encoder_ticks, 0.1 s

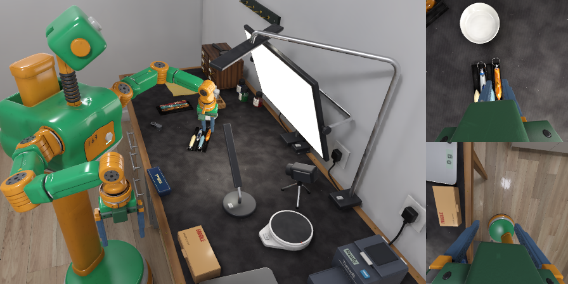R joints 109 48 -90 85 -79 106 -97, 391 -228 175, 0 -1 -100, -71 -71 1, 80. L joints 54 91 -62 91 77 -85 108, 278 477 43, -6 23 -97, 96 28 1, 24. Torso joints 696. Camera 818 -643 902, -33 73 -60, 90 44 4
3288,2597,1027,3016,1151,3250,946,80,2662,3087,1343,3085,2926,1077,3276,24,696

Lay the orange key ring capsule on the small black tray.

3288,2598,1027,3016,1151,3250,946,80,2681,3141,1368,3194,2955,1025,3327,45,696
